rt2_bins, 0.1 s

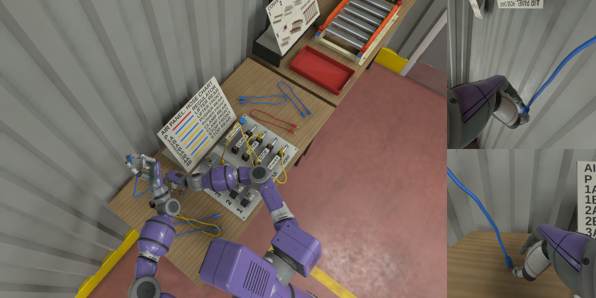R 697 -106 874, 24 50 -83, 96 -23 14, 18, tips 15 24 124, 15 70 125, 6 43 74, -10 41 66. L 693 -41 1335, 76 29 58, -36 93 0, 3, tips 17 -33 124, 17 -57 125, 7 -45 63, -10 -43 55. Base. Camera 134 87 2370, 29 -32 -90, -78 -63 -2

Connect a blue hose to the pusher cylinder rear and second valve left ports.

0 130 133 125 128 128 128 208 128 128 128 128 128 128 128 128 128 128 128 128 128 128 128 128 128 128 255 128 128 128 128 128 128 128 128 128 128 128 128 128 128 128
